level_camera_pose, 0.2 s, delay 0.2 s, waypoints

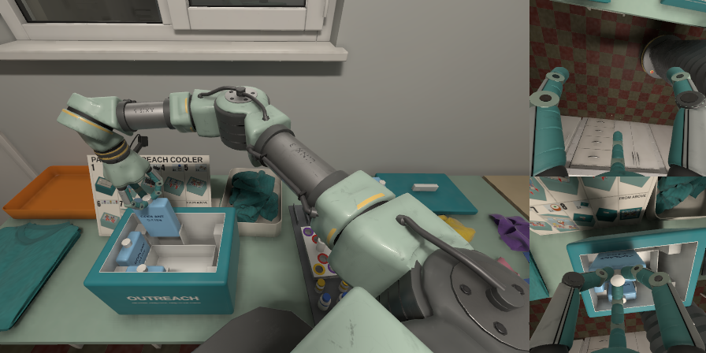R -304 432 405, 5 99 11, 81 2 -59, 15, tips 0 -15 146, 13 6 145, -15 8 145. L -602 188 -67, 0 100 0, 79 0 62, 142, tips 0 82 147, 71 -41 147, -71 -41 147. Base. Head -38 41. Camera 729, 0 66 75, 100 0 0
R424608351505599511581502441015t500500500i500500500m500500500 L349547233500600500579500562142t500500500i500500500m500500500 B500500500 E500500

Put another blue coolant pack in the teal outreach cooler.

R425616351508599511581500441000t502522487i472484478m526482479 E501500
